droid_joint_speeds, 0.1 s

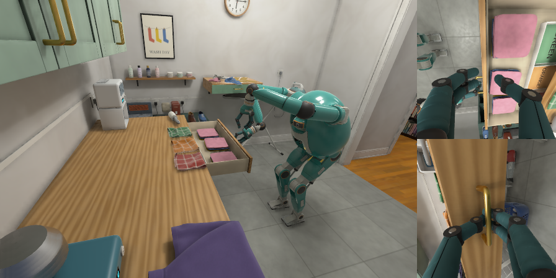R joints 127 40 -130 116 -164 77 141, 599 -98 794, 89 0 -46, -46 0 -89, 0, tips 0 -3 143, 12 1 145, -12 1 145. L joints 123 44 -71 68 -84 94 48, 622 64 980, 10 -9 -99, 99 -7 10, 27, tips 0 23 145, 12 -21 147, -12 -21 147. Torso joints 378. Base. Camera 1128 1081 1433, -24 -86 -44, -97 25 3

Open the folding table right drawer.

[0.00, 0.00, 0.00, 0.01, 0.00, 0.01, 0.00, 1.00, 0.000, 0.000, 0.000, 0.000, 0.000, 0.000, 0.000, 0.000, 0.000, 0.00, 0.01, 0.00, 0.02, 0.00, 0.00, 0.01, 0.78, 0.000, 0.000, 0.000, 0.000, 0.000, 0.000, 0.000, 0.000, 0.000, 0.000, -0.026, 0.000, 0.00]
